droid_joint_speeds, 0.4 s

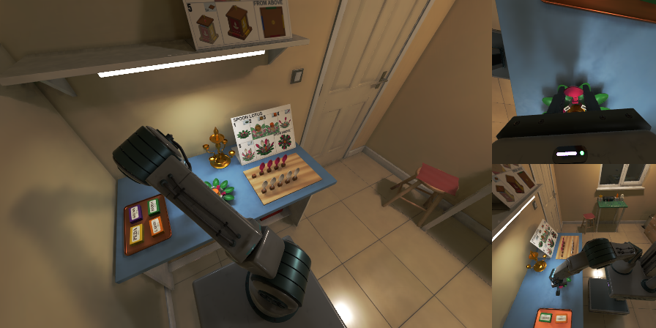R joints -40 50 -28 105 -144 -34 -116, 535 151 886, 1 -4 -100, 96 27 -1, 34. Torso joints 616. Base. Camera -3 118 1629, 63 -29 -72, -41 -91 0

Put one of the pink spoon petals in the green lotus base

[0.03, 0.01, 0.02, 0.00, 0.00, 0.02, -0.02, 1.00, -0.004, 0.000, 0.000, 0.000]
